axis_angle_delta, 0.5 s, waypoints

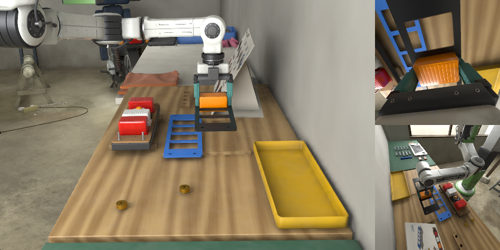R 742 362 126, 0 -1 -100, 98 18 0, 90. Base. Camera 937 -939 533, -20 92 -35, 98 20 -3

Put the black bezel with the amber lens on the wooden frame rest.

position: 3.6 0.4 -6.3; rotation: 0.84 -0.33 0.44 0.8; gripper: 8.0
base: 0.0 0.0 0.0
